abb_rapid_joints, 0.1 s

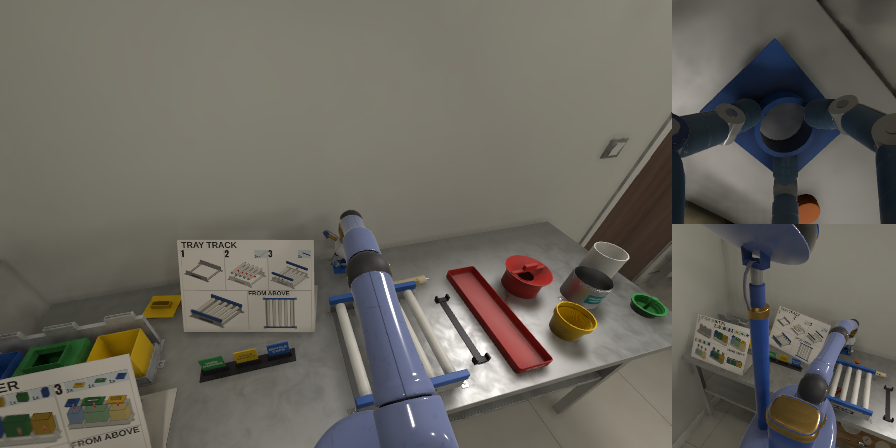R joints 3 77 -12 37 16 53 63, 762 -76 47, 24 0 -97, 25 -97 6, 34, tips 0 -25 145, 21 12 145, -21 14 145. Torso joints 590. Base. Camera 24 131 828, 77 -18 -61, -23 -97 0
MoveAbsJ [3.1,77.5,-12.0,37.0,16.3,52.8,62.6], vmax, fine, tool0;
g_MoveTo 33.6;
Set_thumb [0.0,-25.4,145.1];
Set_index [20.9,11.6,144.7];
Set_middle [-21.2,13.6,144.9];
Set_torso [589.9];
Set_base [0.0,0.0,0.0];

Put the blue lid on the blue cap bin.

MoveAbsJ [3.1,76.8,-12.1,36.8,16.3,53.8,62.7], vmax, fine, tool0;
g_MoveTo 18.7;
Set_thumb [0.0,-15.0,140.9];
Set_index [8.6,5.0,138.5];
Set_middle [-6.9,2.5,137.6];
Set_base [0.0,-0.1,0.0];
